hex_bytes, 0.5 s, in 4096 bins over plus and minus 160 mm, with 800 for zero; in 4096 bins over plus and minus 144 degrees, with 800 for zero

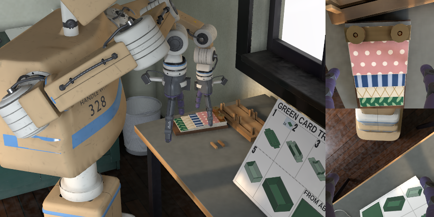R 19 702 1253, 0 100 0, 26 0 97, 126, tips 0 -74 146, 0 74 147. L 135 966 1796, 0 100 0, 26 0 -97, 126, tips 0 74 146, 0 -74 147. Base. Camera 1015, -1 46 89, 100 2 0

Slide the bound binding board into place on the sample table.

8078027FE8008008000008008008008008008007F87F487E800800800000800800800800800800800800800
